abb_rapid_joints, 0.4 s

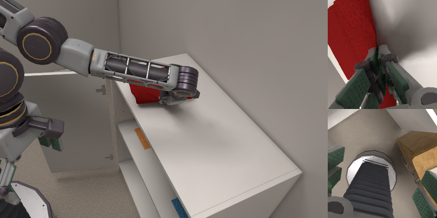R joints 70 21 -77 98 -108 98 -106, 507 24 1040, 0 0 -100, 0 -100 0, 112. L joints 49 9 21 32 -45 -92 20, 610 555 836, -36 48 -80, 47 -65 -60, 2. Torso joints 456. Camera 813 -171 1480, -20 71 -68, 94 34 7
T_ROB_R: MoveAbsJ [70.5,20.6,-76.6,98.4,-107.5,98.5,-105.8], vmax, fine, tool0;
T_ROB_R: g_MoveTo 111.9;
T_ROB_L: MoveAbsJ [48.5,9.0,21.0,31.5,-45.1,-92.4,19.7], vmax, fine, tool0;
T_ROB_L: g_MoveTo 1.8;
Set_torso [456.2];

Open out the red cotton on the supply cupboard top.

T_ROB_R: g_MoveTo 112.0;
T_ROB_L: MoveAbsJ [47.9,8.7,21.0,32.7,-45.1,-92.8,19.3], vmax, fine, tool0;
T_ROB_L: g_MoveTo 1.5;
